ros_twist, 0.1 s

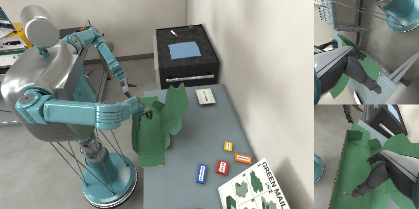R 404 -31 96, -7 -21 -98, 48 85 -22, 96, tips 16 -12 123, 21 106 124, 4 106 125. L 327 276 66, 60 20 -77, 7 95 29, 96, tips 15 13 123, 21 -106 124, 4 -107 125. Base. Camera 542 -791 988, -5 71 -70, 100 -3 -9

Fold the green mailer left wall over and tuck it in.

right_twist: {linear: {x: -0.053, y: 0.012, z: 0.000}, angular: {x: -0.13, y: 0.20, z: -0.76}}
right_gripper: {position: 0.096}
right_thumb: {thumb_x: 0.000, thumb_y: 0.000, thumb_z: 0.000}
right_index: {index_x: 0.000, index_y: 0.000, index_z: 0.000}
right_middle: {middle_x: 0.000, middle_y: 0.000, middle_z: 0.000}
left_twist: {linear: {x: -0.047, y: 0.018, z: -0.040}, angular: {x: 0.08, y: -0.65, z: -0.27}}
left_gripper: {position: 0.096}
left_thumb: {thumb_x: 0.000, thumb_y: 0.000, thumb_z: 0.000}
left_index: {index_x: 0.000, index_y: 0.000, index_z: 0.000}
left_middle: {middle_x: 0.000, middle_y: 0.000, middle_z: 0.000}
cmd_vel: {linear: {x: 0.000, y: 0.000}, angular: {z: 0.00}}
